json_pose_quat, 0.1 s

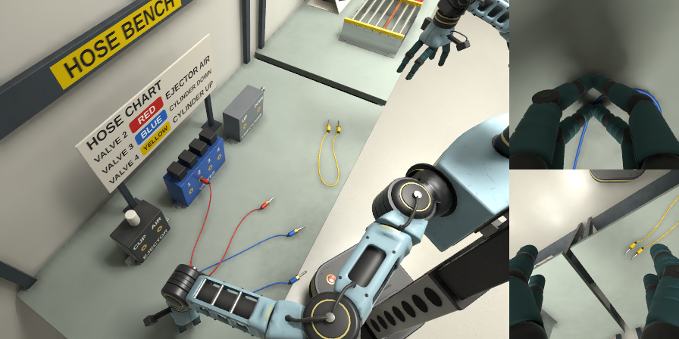R 405 -178 314, 0 0 -100, 0 100 0, 112, tips 19 -66 131, 19 66 131, -19 66 131, -19 -66 131. L 173 731 20, 0 18 -98, 100 5 0, 0, tips 19 4 133, 19 -6 134, -19 -6 132, -19 5 132. Base. Camera -45 647 913, 49 -28 -82, -48 -87 1
{"right": {"position": [0.405, -0.178, 0.314], "rotation": [0.001, 0.000, -1.000, -0.001], "gripper": 0.112, "thumb": [0.019, -0.066, 0.131], "index": [0.019, 0.066, 0.131], "middle": [-0.019, 0.066, 0.131], "ring": [-0.019, -0.066, 0.131]}, "left": {"position": [0.173, 0.731, 0.020], "rotation": [0.065, -0.687, -0.721, -0.065], "gripper": 0.000, "thumb": [0.019, 0.004, 0.133], "index": [0.019, -0.006, 0.134], "middle": [-0.019, -0.006, 0.132], "ring": [-0.019, 0.005, 0.132]}, "base": [0.000, 0.000, 0.000]}

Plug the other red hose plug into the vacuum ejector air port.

{"right": {"position": [0.405, -0.177, 0.315], "rotation": [0.001, 0.000, -1.000, 0.000]}, "left": {"position": [0.152, 0.765, 0.018], "rotation": [0.089, -0.666, -0.736, -0.079], "thumb": [0.019, -0.008, 0.127], "index": [0.019, 0.013, 0.124], "middle": [-0.019, 0.009, 0.124], "ring": [-0.019, -0.012, 0.124]}}
